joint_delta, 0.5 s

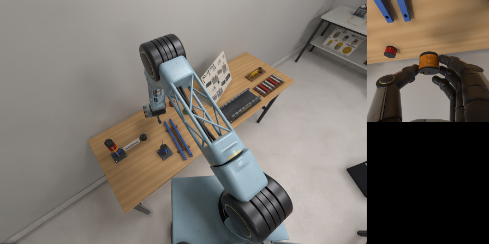R joints -31 63 -1 101 13 -23 -92, 772 378 938, 59 23 -77, -32 95 3, 42, tips 0 -31 175, 30 32 177, 0 34 179, -30 23 177. Torso joints 755. Base. Camera 11 200 1894, 56 -3 -83, -6 -100 0

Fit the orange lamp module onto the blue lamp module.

R297433371614855508523485t500509497i500498500m500487497
